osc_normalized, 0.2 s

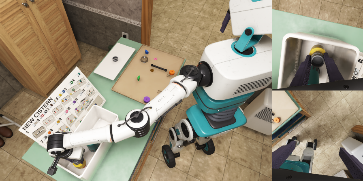R 335 -191 1179, 0 0 -100, 0 -100 0, 128. L -66 818 945, 0 0 -100, 40 92 0, 37. Base. Camera -344 604 1849, 53 -16 -83, -30 -96 0

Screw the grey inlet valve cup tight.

[0.000, 0.000, 0.000, 0.000, 0.000, 0.000, -1.00, 0.000, 0.000, 0.000, 0.000, 0.001, -0.652, 1.00, 0.000, 0.000, 0.000]
